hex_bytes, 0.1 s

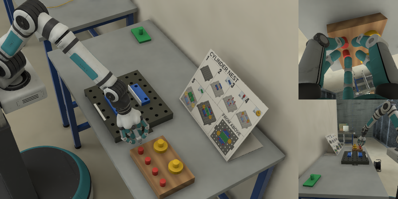R -52 1261 1022, 31 94 -15, 79 -34 -51, 33, tips 0 -25 147, 23 -8 147, 14 19 146, -15 20 147, -23 -8 147. Base. Camera 1372, 0 71 70, 100 0 0

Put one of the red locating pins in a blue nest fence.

7CC85182B7F27FC87BCA3800800800800800800800800800800800800800800800800800800
